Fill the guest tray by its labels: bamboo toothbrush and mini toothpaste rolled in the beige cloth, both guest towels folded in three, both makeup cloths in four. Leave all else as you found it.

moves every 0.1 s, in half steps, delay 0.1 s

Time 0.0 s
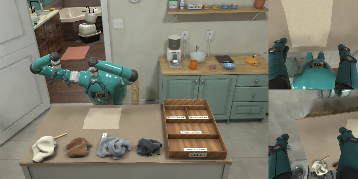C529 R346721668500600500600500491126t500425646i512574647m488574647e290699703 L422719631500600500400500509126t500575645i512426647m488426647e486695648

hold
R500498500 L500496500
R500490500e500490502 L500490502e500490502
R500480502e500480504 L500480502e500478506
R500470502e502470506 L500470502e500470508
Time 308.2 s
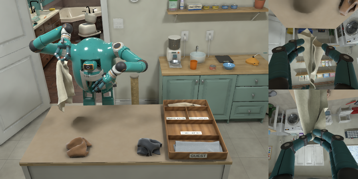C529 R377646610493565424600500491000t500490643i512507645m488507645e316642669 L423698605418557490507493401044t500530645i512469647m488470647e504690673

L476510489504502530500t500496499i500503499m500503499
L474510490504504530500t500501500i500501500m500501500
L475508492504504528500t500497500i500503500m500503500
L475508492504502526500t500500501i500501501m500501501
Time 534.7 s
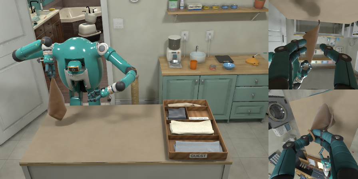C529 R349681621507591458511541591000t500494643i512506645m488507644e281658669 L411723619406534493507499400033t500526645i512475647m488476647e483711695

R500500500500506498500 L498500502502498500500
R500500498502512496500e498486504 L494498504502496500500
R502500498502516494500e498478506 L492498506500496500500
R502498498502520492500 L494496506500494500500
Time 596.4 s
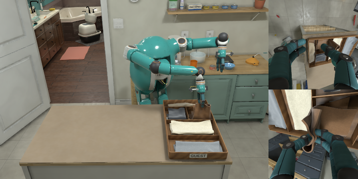C529 R607739609508592462503538592000t500491644i512508645m488507645e530680646 L651696666497596473494473404039t500528646i512473647m488473647e672670748

R501530524493500501500
R501530533493500501500
R501530533492500503500e505506504
R501530533490500502500
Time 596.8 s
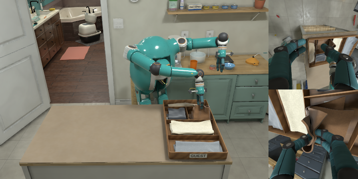C529 R607746615506590457502543590000t500491644i512508645m488507645e530682646 L651696666497596473494473404039t500528646i512473647m488473647e672670748

R504528532490502502500
R502528531492502503500
R501526529492500503500
R502524527493500501500
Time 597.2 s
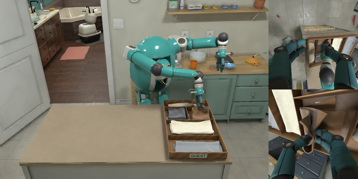C529 R608752622504587450502549587000t500491644i512508645m488507645e533685648 L651696666497596473494473404039t500528646i512473647m488473647e672670748

R502522525494500499500
R501522524493500501500
R502518520493500501500
R503512514
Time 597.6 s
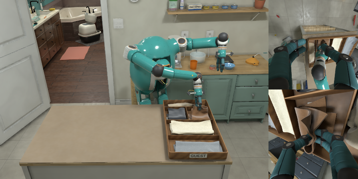C529 R608756627504584447502553585000t500491644i512508645m488507645e534687650 L651696666497596473494473404039t500528646i512473647m488473647e672670748

R499506508
hold
R500500500
hold
hold
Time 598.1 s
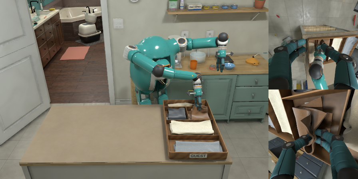C529 R608757628504584446502554584000t500491644i512508645m488507645e535688650 L651696666497596473494472404039t500528646i512473647m488473647e672670748

R501498503491500501500
R500496504483500499500
R501494507480500500500
R499492506480500500500t500519490i500486494m500487495
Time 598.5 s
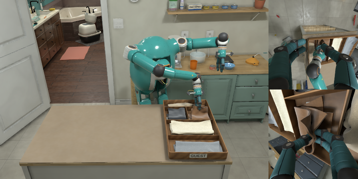C529 R608756629503578438502562578000t500491644i512508645m488507645e536688652 L651696666497596473494473404039t500528646i512473647m488473647e672670748

R502492505487500501500t500515492i500489495m500490496
R501494503t500513494i500490496m500492497
R499494502t500509495i500494497m500495498
R499496502t500500499i500501500m500502500
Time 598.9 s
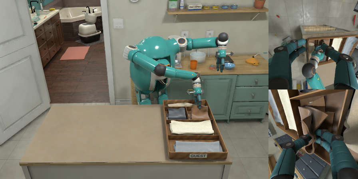C529 R609755629503574433502567574000t500491645i512508646m488507645e537688653 L651696666497596473494473404039t500528646i512473647m488473647e672670748

R499496502t500489501i500511501m500512502
R501496503t500493501i500506501m500507502
R501494503t500487501i500512501m500513501
R500492504t500495500i500505500m500505500
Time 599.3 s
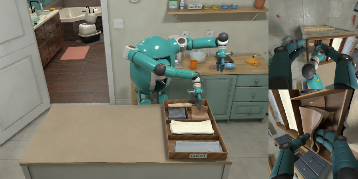C529 R609753630503574433502567574018t500482645i512516647m488516647e537687653 L651696666497596473494473404039t500528646i512473647m488473647e672670748

R500488511t500495500i500506500m500506500
R500486515i500502500m500502500
R501484518
R502482520t500499500i500502500m500502500
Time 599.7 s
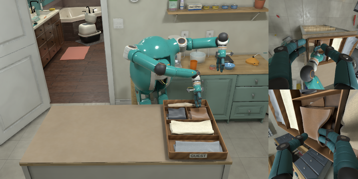C529 R609750633503574433502567574027t500477645i512521647m488521647e538685653 L651696666497596473494473404039t500528646i512473647m488473647e672670748

R500478515t500499500
R498474510t500496500i500504500m500504500
R492466503504500500500
R487458501512500498500t500496500i500504500m500504500
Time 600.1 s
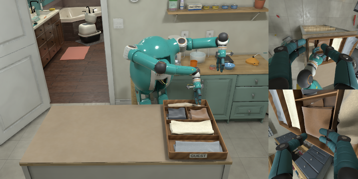C529 R608744635503575434502566575033t500474645i512525647m488525647e537682651 L651696666497596473494472404039t500528646i512473647m488473647e672670748

R479448498518500499500t500495500i500505500m500505500
R475440498522500500500e465458470
R471436496526500500500t500492500i500508500m500508500
R470438498526500500500t500497500i500504500m500503500
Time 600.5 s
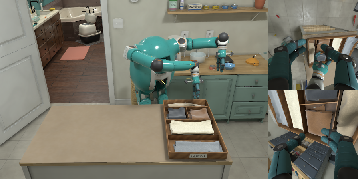C529 R604734635504583445502555583042t500470646i512529647m488529647e532676647 L651696666497596473494473404039t500528646i512473647m488473647e672670748

R471442496526502500500t500491500i500509500m500509500
R475448498524502499500t500497500i500503500m500504500
R479458498520500500500t500492500i500508500m500508500
R486470498513500501500
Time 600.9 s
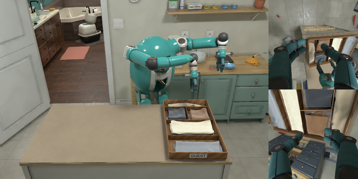C529 R597721635505593463503537593057t500462646i512536647m488536647e522669640 L651696666497596473494472404039t500528646i512473647m488473647e672670748

R492484499506500501500
R498494499
hold
hold
R485496500t500499500i500501500m500502500
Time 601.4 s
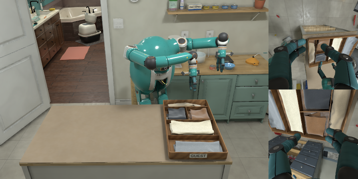C529 R596718635504594465503534594065t500458646i512541647m488540647e521668640 L651696666497596473494473404039t500528646i512473647m488473647e672670748

R470492498t500497500i500503500m500503500
R458490497503498499500
R451488499t500496500i500504500m500504500
R446486499501498498500
